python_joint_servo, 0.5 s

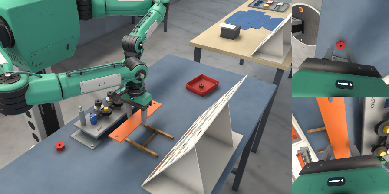R joints 86 19 -92 85 86 -86 -24, 627 -32 83, 1 0 -100, -100 -1 -1, 55. L joints 86 51 -102 129 78 -80 0, 433 196 47, 1 0 -100, 98 19 1, 42. Torso joints 636. Base. Camera 1102 -624 713, -48 66 -57, 81 59 -1
right.servo_j([1.498, 0.335, -1.600, 1.489, 1.496, -1.508, -0.420])
right.gripper.move(0.055)
left.servo_j([1.507, 0.890, -1.776, 2.244, 1.369, -1.397, -0.008])
left.gripper.move(0.042)
torso.move(0.636)
base.move(0.000, 0.000, 0.000)

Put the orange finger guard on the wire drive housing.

right.servo_j([1.598, 0.423, -1.536, 1.855, 1.601, -1.608, -0.146])
right.gripper.move(0.044)
